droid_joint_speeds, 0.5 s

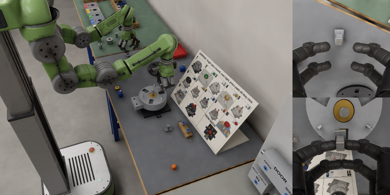R joints -5 8 55 47 124 143 39, 567 -157 121, -1 -1 -100, 0 100 -1, 7, tips 18 -12 131, 18 11 131, -18 6 129, -18 -6 129. L joints 14 3 43 60 130 135 -45, 527 312 53, 0 0 -100, 94 33 0, 33, tips 19 25 131, 18 -25 131, -18 -25 131, -18 25 131. Torso joints 789. Base. Camera 135 -1057 1012, 25 67 -70, 94 -35 -1

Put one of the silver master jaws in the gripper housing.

[-0.01, 0.05, -0.13, 0.02, 0.08, -0.11, 0.10, 1.00, 0.000, 0.000, 0.000, 0.000, 0.000, 0.000, 0.000, 0.000, 0.000, 0.000, 0.000, 0.000, 0.00, 0.00, 0.00, 0.00, 0.00, 0.00, 0.00, 0.73, 0.000, 0.000, 0.000, 0.000, 0.000, 0.000, 0.000, 0.000, 0.000, 0.000, 0.000, 0.000, 0.000, 0.000, 0.000, 0.000]
